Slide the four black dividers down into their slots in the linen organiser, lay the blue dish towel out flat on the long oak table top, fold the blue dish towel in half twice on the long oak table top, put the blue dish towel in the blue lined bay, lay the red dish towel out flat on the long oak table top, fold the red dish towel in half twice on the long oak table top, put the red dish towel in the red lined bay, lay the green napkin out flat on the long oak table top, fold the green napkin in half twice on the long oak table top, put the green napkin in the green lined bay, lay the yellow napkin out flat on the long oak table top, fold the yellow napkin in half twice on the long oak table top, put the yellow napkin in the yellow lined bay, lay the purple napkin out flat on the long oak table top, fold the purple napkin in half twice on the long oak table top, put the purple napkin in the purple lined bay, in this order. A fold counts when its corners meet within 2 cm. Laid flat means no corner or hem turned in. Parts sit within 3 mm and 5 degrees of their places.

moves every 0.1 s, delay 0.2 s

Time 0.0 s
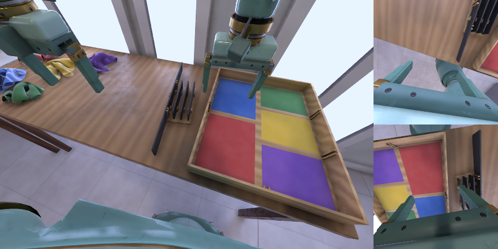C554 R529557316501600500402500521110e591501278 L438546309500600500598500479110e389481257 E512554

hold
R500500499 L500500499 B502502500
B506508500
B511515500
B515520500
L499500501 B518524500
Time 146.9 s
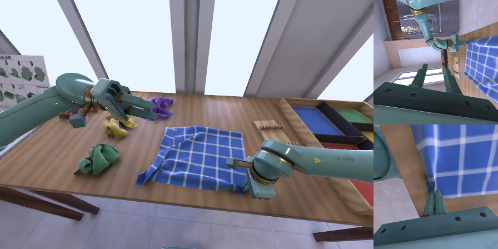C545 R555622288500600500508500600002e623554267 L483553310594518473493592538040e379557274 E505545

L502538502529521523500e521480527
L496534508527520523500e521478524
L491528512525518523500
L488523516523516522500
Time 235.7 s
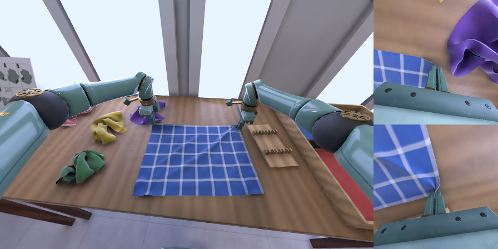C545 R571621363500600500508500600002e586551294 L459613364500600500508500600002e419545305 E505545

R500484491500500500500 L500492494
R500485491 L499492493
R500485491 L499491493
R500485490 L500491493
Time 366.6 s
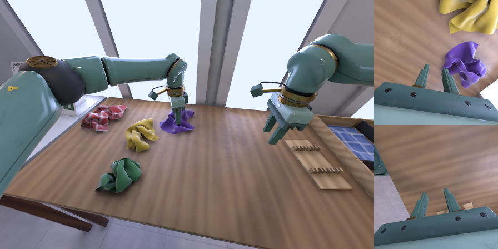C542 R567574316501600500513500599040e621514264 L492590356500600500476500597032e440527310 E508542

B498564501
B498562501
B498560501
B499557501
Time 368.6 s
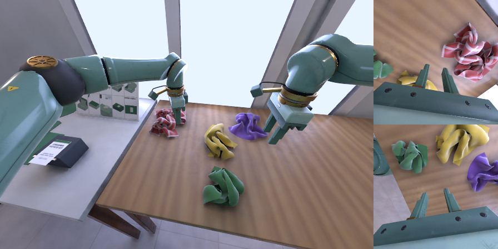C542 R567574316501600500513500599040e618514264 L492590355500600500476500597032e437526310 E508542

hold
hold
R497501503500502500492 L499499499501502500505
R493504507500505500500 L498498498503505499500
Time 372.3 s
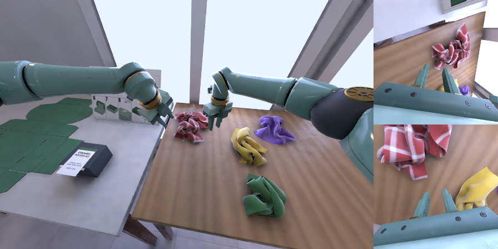C542 R533599353500600499587500548032e576534293 L484584346527591532557458571034e406525299 E508542

hold
hold
hold
hold
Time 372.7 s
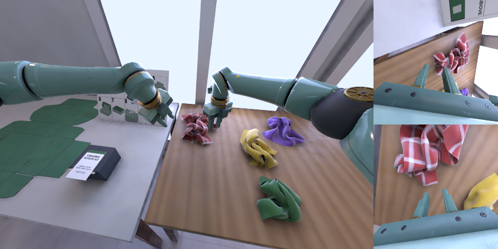C542 R533599353500600499587500548032e574534293 L484584346527591532557458571034e404525300 E508542

hold
hold
hold
hold
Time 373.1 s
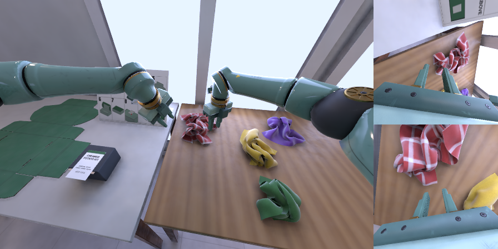C542 R533599353500600499587501548032e574534293 L483584346527591532557458571034e403525300 E508542

hold
R499505500
R498512500
R496521501500499500500
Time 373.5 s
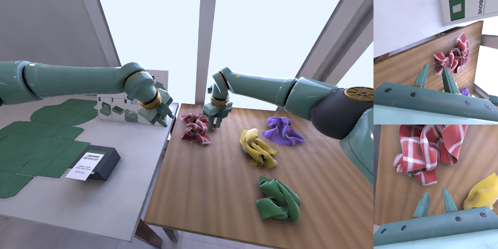C542 R533599353500600499587501548032e574534293 L483584346527591532557458571034e403525300 E508542

R494528502
R493532501
R494530501501499500500
R495523500
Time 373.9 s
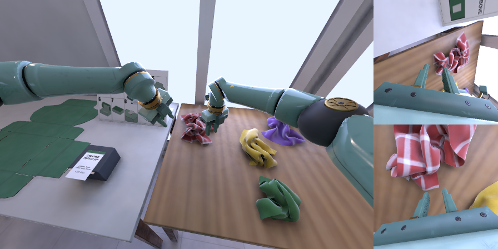C542 R531610353500600499587501549032e571539294 L483584346526591532557458571034e403525300 E508542

R497514499
R499507499
hold
hold
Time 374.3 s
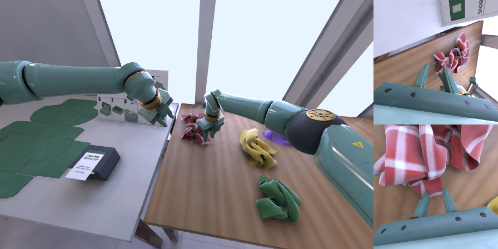C542 R529619353500600499587500550032e567546294 L483584346526591532557458571034e403525300 E508542

hold
R500500500
R501502500
R501505500499500501500
R502507501499500502500
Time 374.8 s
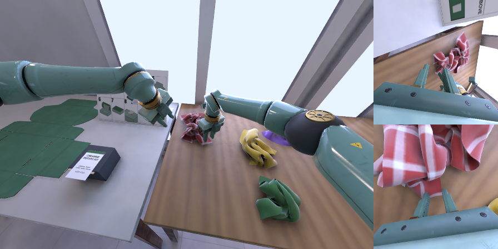C542 R529619354500600500587500550032e567547294 L483584346527591532557458571034e403525300 E508542

R502507500
R502507500
R501506500
hold
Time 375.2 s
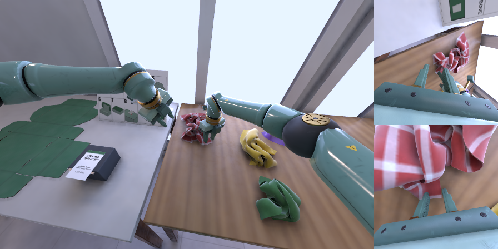C542 R530623354498600498587503550032e567549294 L483584346527591532557458571034e403525300 E508542

R500501499
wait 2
R500501499500500500497
hold
R500501500500500500497
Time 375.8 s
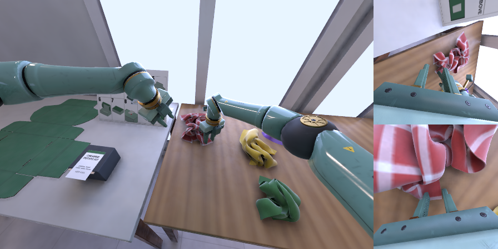C542 R530624354498600499587503550032e567550294 L483584346527591532557458571034e403525300 E508542

hold
R500501499500500500497
hold
R500501500500500500497
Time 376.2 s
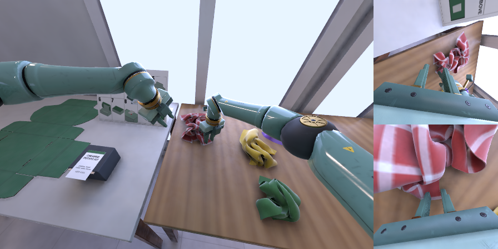C542 R530624354497600499587503550026e566550294 L483584346527591532557458571034e403525300 E508542

hold
R500501499500500499497
hold
R500501499500500500497
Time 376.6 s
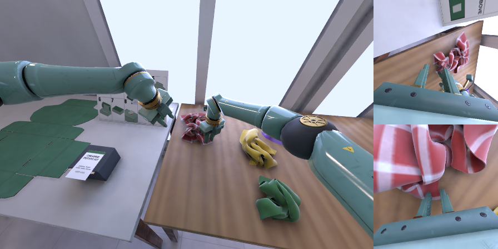C542 R530624354497600499586503550022e566550294 L483584346527591532557458571034e403525300 E508542

hold
R500501499500500500497
hold
R500501499499500500497
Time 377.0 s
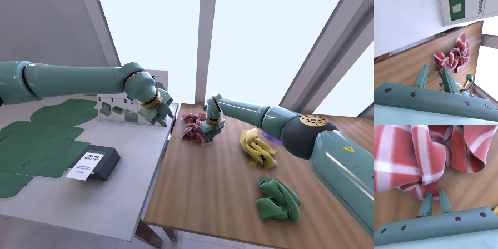C542 R530624354498600499587503550018e566550294 L483584346527591532557458571034e403525300 E508542

hold
R499501499500500500497
R499501499500500500493
R500501499500500500494
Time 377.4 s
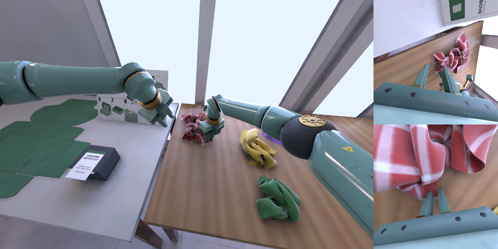C542 R530624354498600498587503550013e566550294 L483584346527591532557458571034e403525300 E508542

hold
hold
R501497498500499499500 L501500499
R503492495501498499500 L502500499499499501500
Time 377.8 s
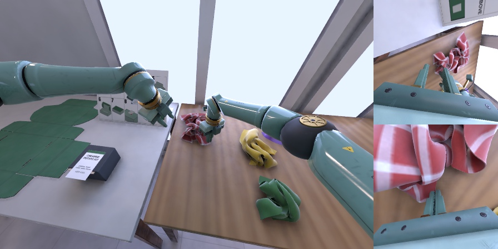C542 R530624354498600498586503550002e566550294 L483584346527591532557458571034e403525300 E508542

R507486492501497499500 L504500497498497501500
R511482488501494499495 L507500496498496502500
R513482484500490499500 L507501496498497502500
R515484481500487499500 L507502496497497502500
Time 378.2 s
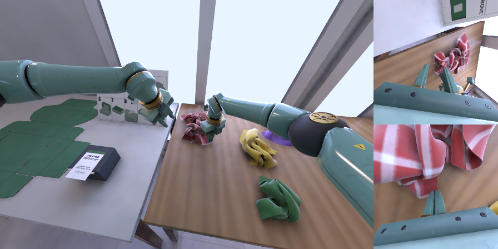C542 R532621352499600499585501553002e571547294 L484584346525592531556460573034e405525300 E508542

R517487480500486500500 L506502496497496502500
R518488480499485500500 L507502496497496502500
R518488480499485500500 L508501496497496502500
R518488479499485500500 L507501496497496502500
